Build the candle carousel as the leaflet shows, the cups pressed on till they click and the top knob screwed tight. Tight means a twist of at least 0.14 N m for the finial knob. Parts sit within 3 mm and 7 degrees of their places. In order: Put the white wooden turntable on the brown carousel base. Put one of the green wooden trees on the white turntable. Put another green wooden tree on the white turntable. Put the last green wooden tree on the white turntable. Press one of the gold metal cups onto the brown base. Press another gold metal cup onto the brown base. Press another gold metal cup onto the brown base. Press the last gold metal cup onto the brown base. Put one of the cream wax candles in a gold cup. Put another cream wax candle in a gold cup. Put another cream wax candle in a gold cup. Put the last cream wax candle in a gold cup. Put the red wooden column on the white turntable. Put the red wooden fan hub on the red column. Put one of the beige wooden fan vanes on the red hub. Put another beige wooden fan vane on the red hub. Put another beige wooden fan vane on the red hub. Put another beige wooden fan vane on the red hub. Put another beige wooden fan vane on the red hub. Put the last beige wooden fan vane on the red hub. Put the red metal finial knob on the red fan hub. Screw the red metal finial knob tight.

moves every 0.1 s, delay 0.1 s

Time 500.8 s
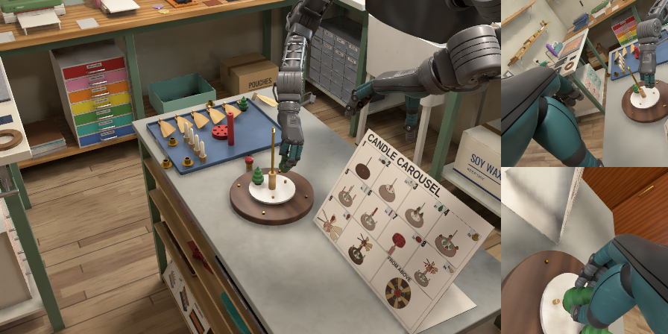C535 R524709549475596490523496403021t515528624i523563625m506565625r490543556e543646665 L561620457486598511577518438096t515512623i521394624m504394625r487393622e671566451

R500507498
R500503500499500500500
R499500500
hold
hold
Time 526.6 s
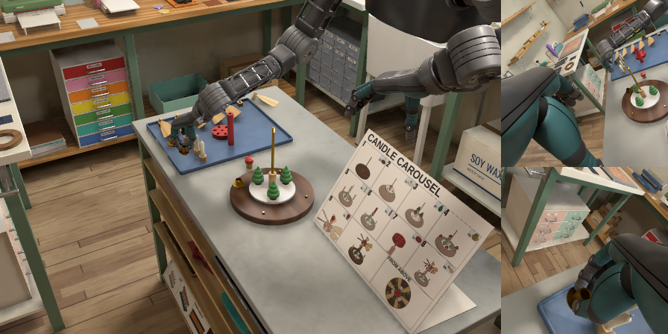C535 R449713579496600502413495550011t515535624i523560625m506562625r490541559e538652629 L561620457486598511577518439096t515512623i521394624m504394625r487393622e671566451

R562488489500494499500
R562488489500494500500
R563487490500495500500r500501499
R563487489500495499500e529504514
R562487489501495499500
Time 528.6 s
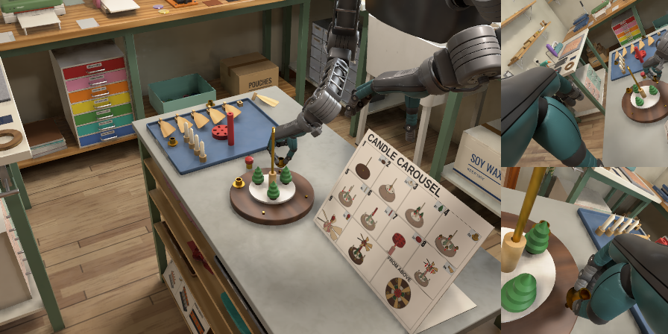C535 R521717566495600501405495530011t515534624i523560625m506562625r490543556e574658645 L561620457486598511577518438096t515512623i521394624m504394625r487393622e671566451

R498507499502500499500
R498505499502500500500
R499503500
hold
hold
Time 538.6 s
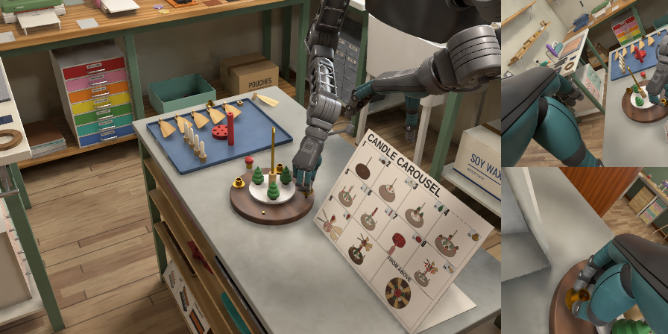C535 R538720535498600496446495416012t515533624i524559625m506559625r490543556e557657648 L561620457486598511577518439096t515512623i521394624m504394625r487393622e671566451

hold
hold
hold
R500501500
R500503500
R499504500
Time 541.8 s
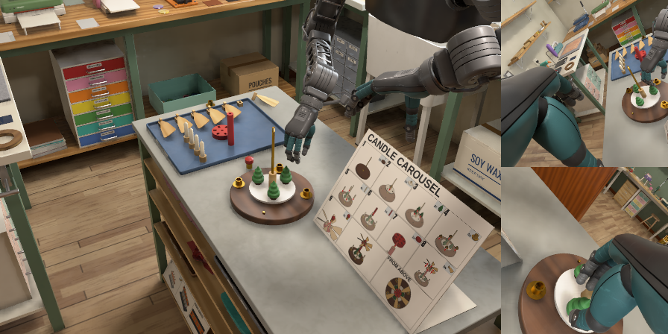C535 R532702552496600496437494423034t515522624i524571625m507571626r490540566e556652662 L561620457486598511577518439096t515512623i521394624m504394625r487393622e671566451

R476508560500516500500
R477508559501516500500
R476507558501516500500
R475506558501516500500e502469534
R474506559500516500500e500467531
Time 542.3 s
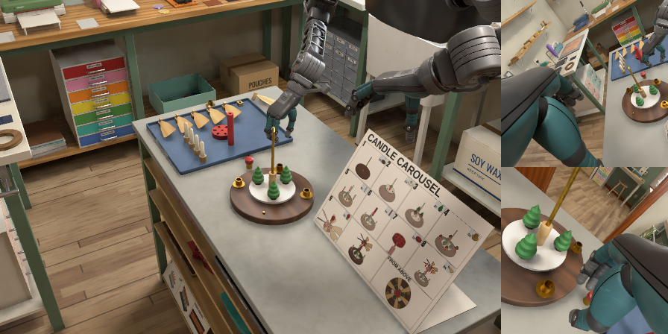C535 R520705583496600497418495443034t515522624i524571625m507571626r490540566e559638684 L561620457486598511577518439096t515512623i521394624m504394625r487393622e671566451

R473506558500516500500e499468528
R472508558501517500500e499471523
R471508556501517500500e499473519
R470507555501517500500e498475516
R469507554500516500500e497477513
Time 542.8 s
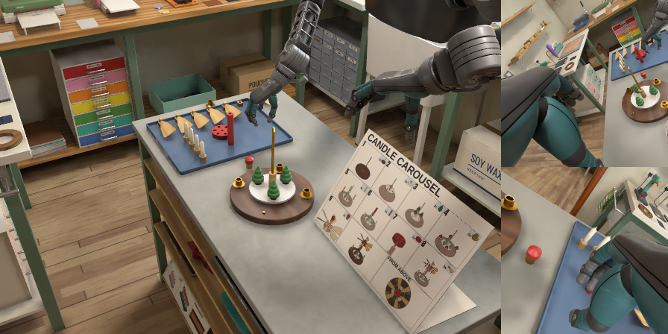C535 R506709612496600499405496469034t515522624i524571625m507571626r490540566e559622698 L561620457486598511577518439096t515512623i521394624m504394625r487393622e671566451

R468506554500516500500e497479511
R468505554500516500500e497481509
R467506554501517500500e497486506
R466507553501517500500e496490504
R464507552501516500500e495494502
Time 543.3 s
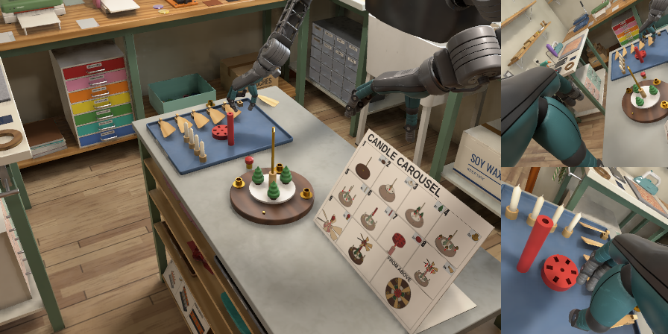C535 R489712641496600500400496498034t515522624i524571625m507571626r490540566e557612703 L561620457486598511577518439096t515512623i521394624m504394625r487393622e671566451

R464506551500516500500e494496501
R463505550500515500500e492498499
R463506549500513500500e490500497
R464507547501510500500e488501496
R467507544501507501500e487503495
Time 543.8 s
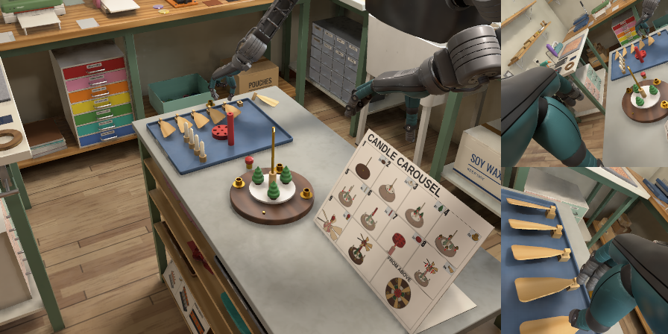C535 R471715667497600500403497524034t515522624i524571625m507571626r490540566e553609703 L561620457486598511577518439096t515512623i521394624m504394625r487393622e671566451

R473510536501504501500
R480512528500503500500
R488513516
R494510508
R499507502
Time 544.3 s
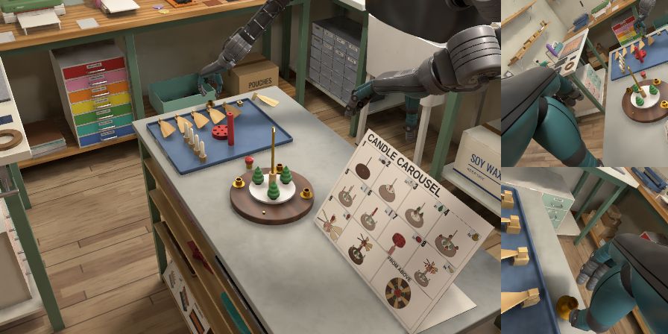C535 R460721682497600501405496530034t515522624i524571625m507571626r490540566e548613700 L560620457486598511577518438096t515512623i521394624m504394625r487393622e671566451

hold
hold
hold
R500508500
R499516500501500500500
R500518499
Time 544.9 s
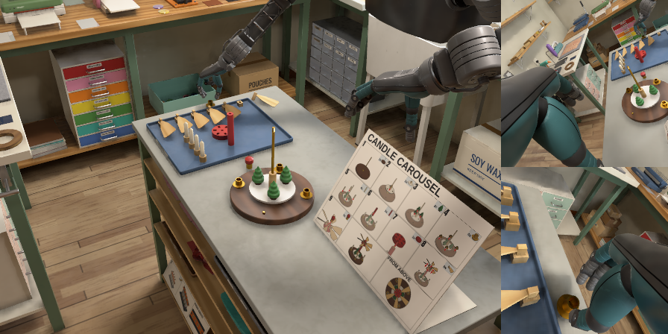C535 R460723682496600501405496530034t515522624i524571625m507571626r490540566e549615699 L560620457486598511577518439096t515512623i521394624m504394625r487393622e671566451

R499513499t500505500i500495500m500493499
R500507501t500511500i500489500m500488499
R500503500t500511500m500490500
Rt500503500i500495500m500496500
Rt500502500i500498500m500498500
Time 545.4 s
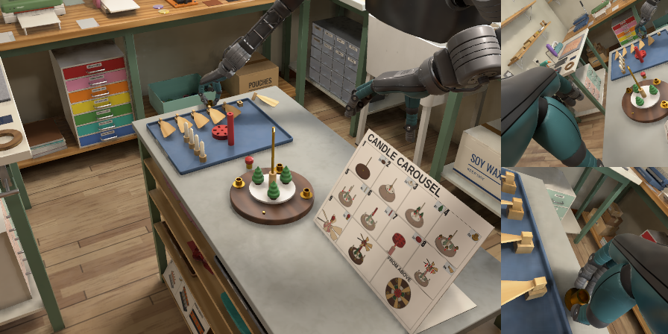C535 R460729682496600502405496530016t515531624i524562625m507561625r490540566e549621696 L561620457486598511577518438096t515512623i521394624m504394625r487393622e671566451

R500500500
Rt501506499i499496499m499496499r500500498
R500499500t501505499i499497499m499497499r500500497
R500494500t501505498
R500486500t501506498i499497499m500497499r500500497
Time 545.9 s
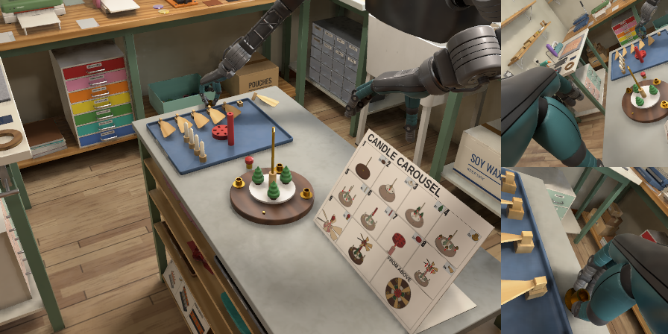C535 R460729682496600502405496530013t515532624i524560625m506560625r490540565e549621696 L561620457486598511577518438096t515512623i521394624m504394625r487393622e671566451

R499473496t500507498r500500497
R499462488500499500500i499496499m500497498e492467515
R499462470500498500500t500509498i499495499m500495498r500500497e490471511
R499470453500498500500t500510497i499494498e491487503
R500482441499497500500t501511497i499494498m500494498r500501497e494506495
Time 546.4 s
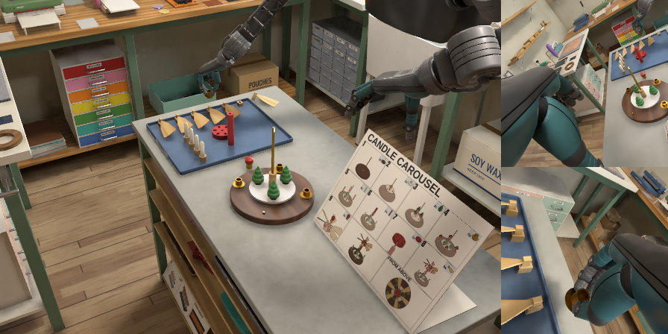C535 R459715676496600502404496529012t515533624i523559625m506559625r490540560e547610701 L560620457486598511577518439096t515512623i521394624m504394625r487393622e671566451

R499488438500496500500t501510497m500495498
R500492437500495500500t501511497r500501498
R502493436500494500500t501509497i499495498r500501498
R505493437500494500500t500507498i500496499m500496499
R506491437499494500500i500497499r500501499e493527478
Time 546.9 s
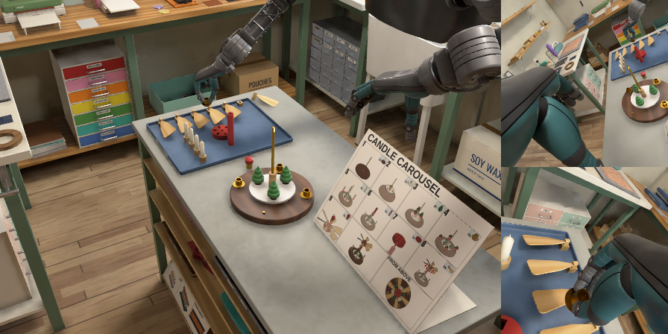C535 R459708645496600502403495522011t515533624i523559625m506559625r490542557e545619695 L561620457486598511577518438096t515512623i521394624m504394625r487393622e671566451

R508491437499494499500r500501499e493526476
R509492438500494500500t500508498i499496499m500496498e493526473
R513492437500494500500
R516492438500494500500
R517492439499494500500
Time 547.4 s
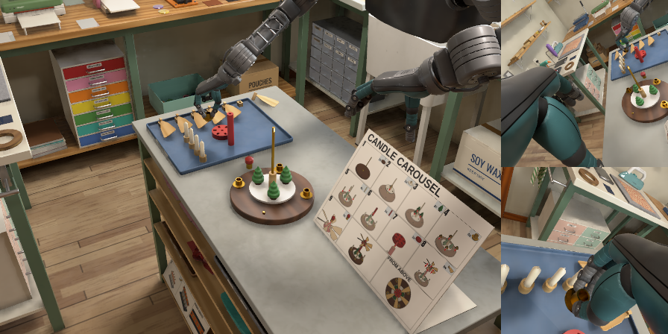C535 R464704612496600501401496511011t514533624i524559625m506559625r490543555e542633682 L561620457486598511577518438096t515512623i521394624m504394625r487393622e671566451

R517493439499494500500t500507498i499497499
R518492439500494500500t500506498e494520463
R520491440500494500500r500500501e493518462
R522491442500494500500m500497499e496517462
R525492443500494499500t501507498e498516460
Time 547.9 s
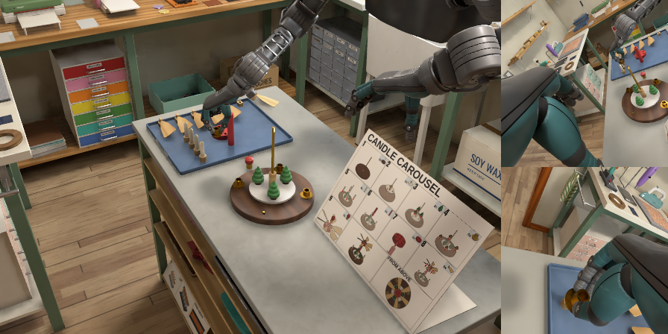C535 R472700581496600500400496501012t514532624i524559625m506559625r490543555e539645664 L560620457486598511577518438096t515512623i521394624m504394625r487393622e671566451

R526492442500494499500t501508498m500496499e499513459
R526491442499494500500t501509498m500496498e500511457
R527492442499494500500e501510456
R529493443500494500500t500508498e502508456
R532492444500494500500e504505455
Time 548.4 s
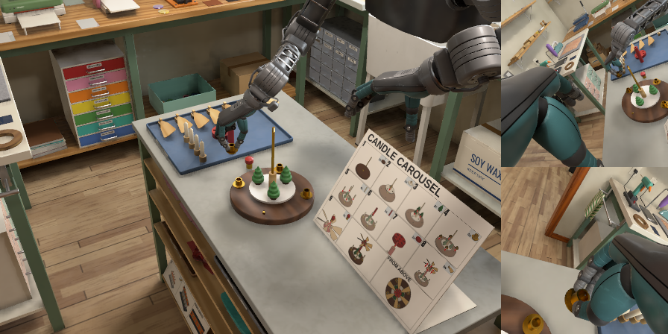C535 R486695551496600499401496490011t515533624i524559625m507559625r490543556e539652642 L561620457486598511577518438096t515512623i521394624m504394625r487393622e671566451

R535493446500494500500t500507498e507503456
R534503450500495500500e510502459
R531516456500496500500t500506499e511502464
R523534468499496500500t500507498e512501474
R515545480t500508498e511501483
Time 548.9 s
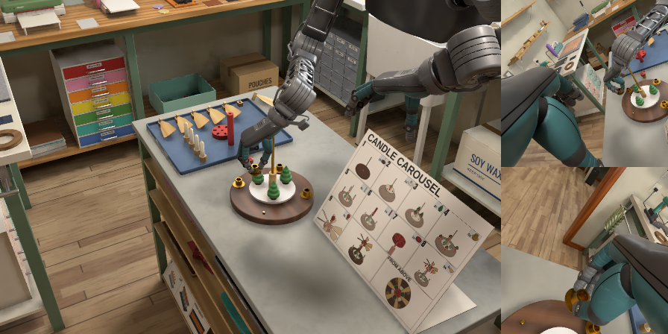C535 R502696524496600500402496481012t514533624i524559625m507559625r490543556e542653620 L561620457486598511577518438096t515512623i521394624m504394625r487393622e671566451

R508546491e508501490
R504538495500499500500t500507498
R501526498
R500516500
R499507501
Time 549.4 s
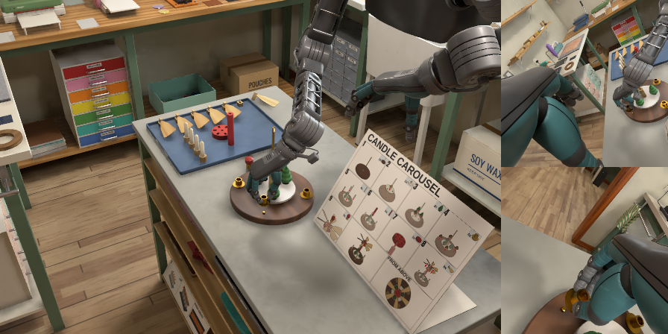C535 R507716518496600500403496478012t514533624i524559625m507559625r490543556e546654614 L561620457486598511577518438096t515512623i521394624m504394625r487393622e671566451

hold
Rt501506498
R500500500
hold
R500503500499500498500t500508498
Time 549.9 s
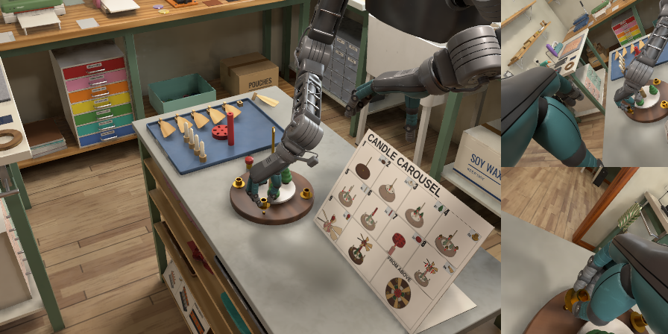C535 R506718518496600499403496478012t514532624i524559625m507559625r490543556e546654614 L561620457486598511577518439096t515512623i521394624m504394625r487393622e671566451

R500506500498500496500t500510497i499495498m499495498
R500507500498500496500t500511497
R500505500t501511497
R500502499499500499500m500494498
Rt501507498i500497499m500496498r500500499
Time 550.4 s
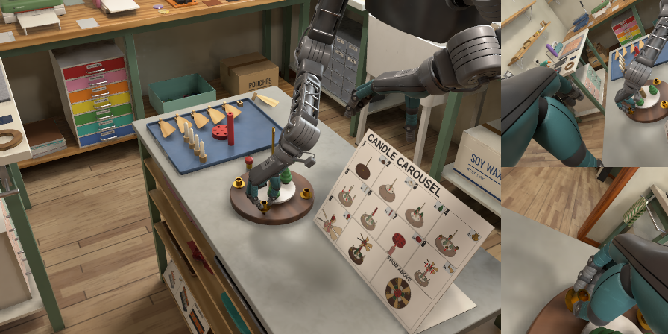C535 R507720518501600497402500478011t514533624i524559625m506559625r490543556e547654614 L561620457486598511577518439096t515512623i521394624m504394625r487393622e671566451

R500500500
hold
hold
hold
R500501500501500500500
R501503500t500509498i499496499m500495499
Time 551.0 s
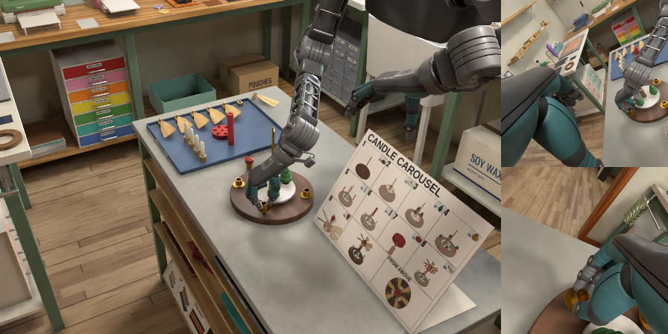C535 R507720518501600496402500478011t514533624i524559625m506559625r490543555e547654614 L561620457486598511577518439096t515512623i521394624m504394625r487393622e671566451

R501504500
R501505500m500495498
R500507500t500508498
R500509500t500507498m500496498
R501508501i499497499r500500501
